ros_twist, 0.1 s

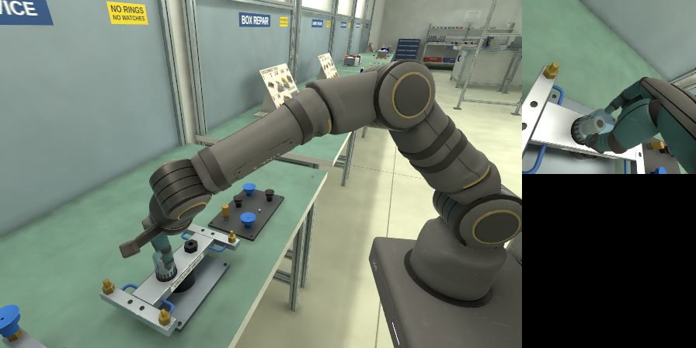R 604 80 929, 0 0 -100, 75 -66 0, 25, tips 15 13 105, 12 63 105, 6 38 58. Base. Camera 374 424 1301, 12 -87 -48, -99 -13 0

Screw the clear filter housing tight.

twist: {linear: {x: 0.000, y: 0.000, z: 0.000}, angular: {x: 0.00, y: 0.00, z: 0.00}}
gripper: {position: 0.024}
thumb: {thumb_x: -0.071, thumb_y: 0.025, thumb_z: 0.000}
index: {index_x: 0.065, index_y: -0.026, index_z: 0.000}
middle: {middle_x: 0.000, middle_y: 0.000, middle_z: 0.000}
cmd_vel: {linear: {x: 0.000, y: 0.000}, angular: {z: 0.00}}
